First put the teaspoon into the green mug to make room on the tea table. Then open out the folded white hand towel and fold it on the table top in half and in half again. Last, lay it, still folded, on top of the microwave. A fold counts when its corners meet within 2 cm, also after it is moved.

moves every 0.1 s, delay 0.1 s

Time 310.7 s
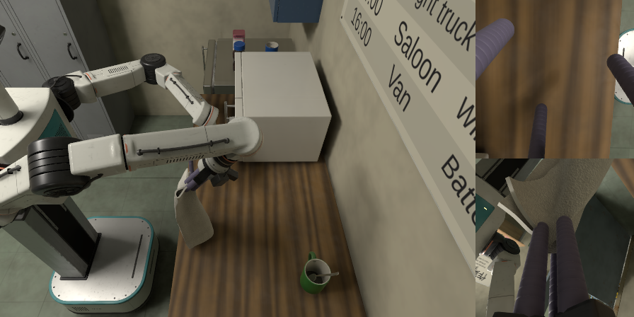C549 R465673372438579499579562501012e410615343 L473731420502585447403488477110e410676530

hold
hold
hold
hold
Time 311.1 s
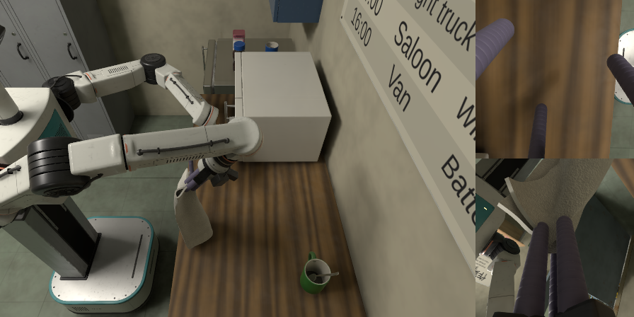C549 R465673372438579499579562501012e410615343 L473731420502585447403488477110e410676530

R495501499500500496500e497498489
R493501499500500491500e491494476
R493500499500500488500e488494472
R492500499501500486500e485494470
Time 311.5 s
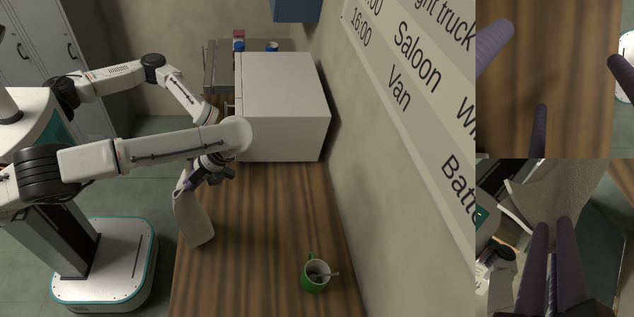C549 R464674371448585498585552501012e406612334 L473731420502585447403488477110e410676530

R492501500501501484500
R493500500500501483500
R493499500500500483500
R493499500500500484500
